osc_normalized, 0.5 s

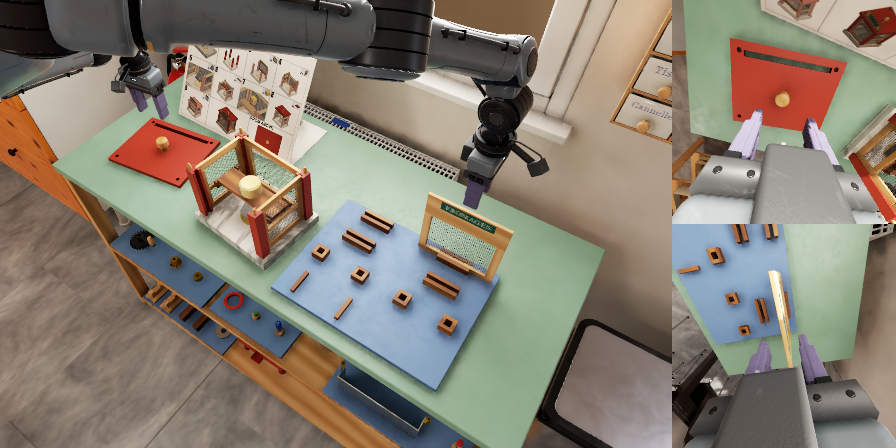R 505 -590 263, 0 0 -100, 100 -2 0, 41. L 425 257 150, 0 0 -100, 13 -99 0, 59. Base. Camera -177 -714 978, 52 34 -79, 55 -84 0

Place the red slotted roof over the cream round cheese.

[0.000, 0.000, 0.000, 0.000, 0.000, 0.000, 0.12, -0.035, 0.006, -0.273, 0.001, 0.002, 0.004, -0.19, 0.000, 0.000, 0.000]
